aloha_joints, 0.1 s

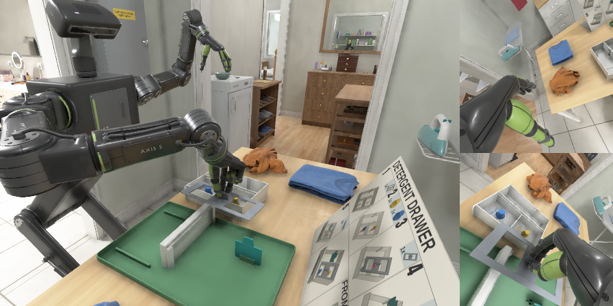R joints 88 40 -83 86 105 -66 -35, 528 -123 129, 1 -6 -100, 24 97 -5, 2, tips 15 38 124, 24 54 125, 6 54 125, -10 42 56, -22 42 51. L joints 130 85 -67 109 99 -114 26, 299 420 394, 0 0 -100, -100 0 0, 96, tips 15 12 123, 21 -106 124, 4 -106 125, -13 -107 122, -28 -104 102. Torso joints 352. Base. Camera 720 -675 487, -28 88 -39, 95 31 2
[2.267, 1.489, -1.175, 1.910, 1.735, -1.990, 0.456, 1.00, 0.015, 0.012, 0.123, 0.021, -0.106, 0.124, 0.004, -0.106, 0.125, -0.013, -0.107, 0.122, -0.028, -0.104, 0.102, 1.535, 0.706, -1.448, 1.499, 1.836, -1.150, -0.604, 0.02, 0.015, 0.038, 0.124, 0.024, 0.054, 0.125, 0.006, 0.054, 0.125, -0.010, 0.042, 0.056, -0.022, 0.042, 0.051, 0.352, 0.000, 0.000, 0.000]

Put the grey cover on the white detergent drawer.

[2.265, 1.492, -1.176, 1.913, 1.735, -1.986, 0.455, 1.00, 0.015, 0.012, 0.123, 0.021, -0.106, 0.124, 0.004, -0.106, 0.125, -0.013, -0.107, 0.122, -0.028, -0.104, 0.102, 1.555, 0.627, -1.488, 1.585, 1.751, -1.091, -0.408, 0.00, 0.016, 0.046, 0.121, 0.023, 0.050, 0.124, 0.006, 0.050, 0.123, -0.010, 0.042, 0.056, -0.022, 0.042, 0.051, 0.353, 0.000, 0.000, 0.000]
